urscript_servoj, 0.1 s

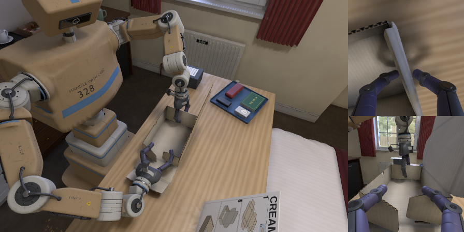R joints 65 39 -76 69 -29 58 135, 467 -100 78, -4 100 -5, 100 4 1, 65, tips 0 -44 146, 0 38 147. L joints 116 5 -117 83 -69 18 64, 463 132 36, 11 4 -99, 21 98 6, 25, tips 0 21 146, 0 -21 146. Torso joints 380. Base. Camera 644 -485 736, -23 64 -73, 91 41 7
servoj([1.1409, 0.6799, -1.3207, 1.2119, -0.5014, 1.0176, 2.3580]) # right
rq_move(123) # right
set_thumb([0.000, -0.044, 0.146]) # right
set_index([0.000, 0.038, 0.147]) # right
servoj([2.0190, 0.0909, -2.0418, 1.4424, -1.2027, 0.3166, 1.1222]) # left
rq_move(205) # left
set_thumb([0.000, 0.021, 0.146]) # left
set_index([0.000, -0.021, 0.146]) # left
set_torso([0.380])
set_base([0.000, 0.000, 0.0000])

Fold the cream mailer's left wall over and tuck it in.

servoj([1.1303, 0.6748, -1.3255, 1.2010, -0.4992, 1.0148, 2.3536]) # right
rq_move(94) # right
set_thumb([0.000, -0.048, 0.146]) # right
set_index([0.000, 0.048, 0.147]) # right
servoj([2.0198, 0.0905, -2.0422, 1.4411, -1.2035, 0.3178, 1.1209]) # left
rq_move(198) # left
set_thumb([0.000, 0.025, 0.146]) # left
set_index([0.000, -0.024, 0.146]) # left
set_base([0.000, 0.000, -0.0001])
